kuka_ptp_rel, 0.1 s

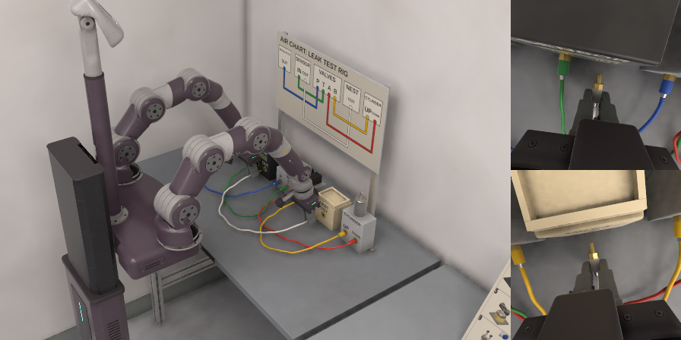R joints -3 36 40 68 -2 22 4, 564 -162 47, 25 0 -97, 1 -100 0, 13. L joints -1 43 25 80 -2 18 4, 563 178 46, 26 0 -97, 1 -100 0, 13. Torso joints 763. Base. Camera -612 -1555 1438, 47 69 -55, 83 -56 0

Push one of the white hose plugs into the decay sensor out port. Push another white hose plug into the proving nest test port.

R: PTP_REL {A1 0.00, A2 0.11, A3 -0.04, A4 -0.10, A5 -0.01, A6 0.04, A7 0.01}
R: GRIP(0.0)
L: PTP_REL {A1 -0.05, A2 0.05, A3 0.00, A4 -0.05, A5 -0.04, A6 0.00, A7 0.09}
L: GRIP(0.0)
